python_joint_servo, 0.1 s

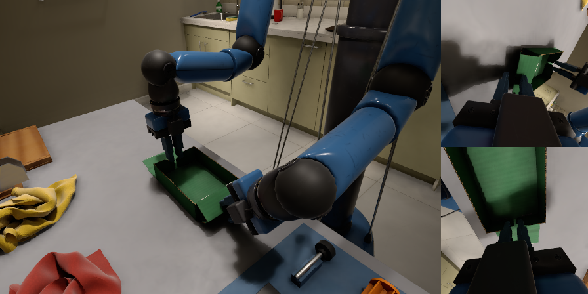R joints -13 12 91 0 -103 -78, 499 -119 848, 1 -1 -100, 100 2 1, 16. L joints 8 10 80 45 -95 -5, 496 120 836, 2 -71 -71, 1 -71 71, 26. Torso joints 715. Base. Camera 721 436 1229, -47 -71 -53, -81 58 -6
right.servo_j([-0.227, 0.215, 1.587, -0.006, -1.800, -1.363])
right.gripper.move(0.016)
left.servo_j([0.147, 0.180, 1.394, 0.780, -1.662, -0.087])
left.gripper.move(0.026)
torso.move(0.715)
base.move(0.000, 0.000, 0.000)

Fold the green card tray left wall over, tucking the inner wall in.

right.servo_j([-0.226, 0.211, 1.552, 0.000, -1.768, -1.364])
right.gripper.move(0.015)
left.servo_j([0.102, 0.175, 1.450, 0.763, -1.667, -0.021])
torso.move(0.714)
